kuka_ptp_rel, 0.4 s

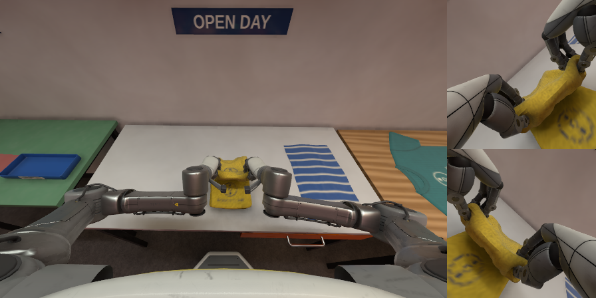R joints 25 45 -69 132 -5 -78 72, 483 -112 959, 15 4 -99, 96 24 15, 3, tips 17 41 133, 25 60 135, 6 62 135, -12 56 132. L joints 34 35 -77 127 -5 -85 78, 486 37 959, 15 -3 -99, -96 24 -15, 4, tips 18 -45 132, 26 -65 136, 7 -64 136, -11 -57 132. Torso joints 867. Base. Head 0 50. Camera 132 0 1561, 64 0 -77, 0 -100 0

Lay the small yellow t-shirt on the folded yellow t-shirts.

R: PTP_REL {A1 -4.87, A2 -0.55, A3 -2.09, A4 -1.29, A5 -7.69, A6 2.65, A7 1.28}
R: GRIP(0.0)
L: PTP_REL {A1 -3.95, A2 0.18, A3 -3.21, A4 -0.94, A5 -7.16, A6 2.36, A7 2.00}
L: GRIP(0.0)
